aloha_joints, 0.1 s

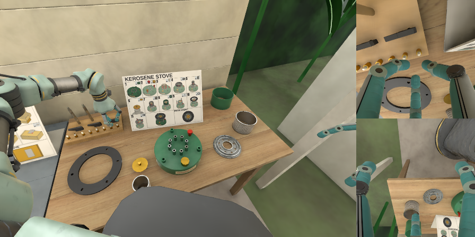R joints 113 75 -96 117 -123 127 88, 379 -400 298, 0 0 -100, 1 100 0, 142, tips 0 -82 147, 71 41 147, -71 41 147. L joints 93 55 -114 72 -105 83 -53, 536 454 96, -1 -1 -100, 70 -71 0, 25, tips 0 21 146, 18 -10 147, -18 -10 146. Torso joints 404. Base. Camera 105 16 640, 68 14 -72, 20 -98 0
[1.620, 0.954, -1.997, 1.264, -1.825, 1.443, -0.932, 0.18, 0.000, 0.021, 0.146, 0.018, -0.010, 0.147, -0.018, -0.010, 0.146, 1.970, 1.308, -1.678, 2.037, -2.141, 2.216, 1.537, 1.00, 0.000, -0.082, 0.147, 0.071, 0.041, 0.147, -0.071, 0.041, 0.147, 0.404, 0.000, 0.000, 0.000]

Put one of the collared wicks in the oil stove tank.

[1.580, 0.934, -1.986, 1.191, -1.812, 1.414, -0.929, 0.18, 0.000, 0.021, 0.147, 0.018, -0.010, 0.147, -0.018, -0.010, 0.147, 1.972, 1.310, -1.678, 2.040, -2.141, 2.218, 1.537, 1.00, 0.000, -0.082, 0.147, 0.071, 0.041, 0.147, -0.071, 0.041, 0.147, 0.404, 0.000, 0.000, 0.000]
